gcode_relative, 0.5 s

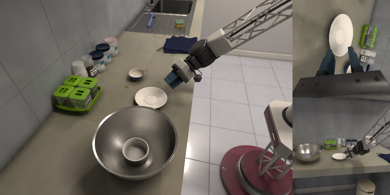R 715 139 74, 63 52 -57, 44 37 82, 34. Camera 638 800 592, 21 -71 -68, -97 -26 -2

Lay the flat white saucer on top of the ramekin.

G91 G1 X2.4 Y1.6 Z-10.1 A-0.1 B0.0 C0.2 S33.8
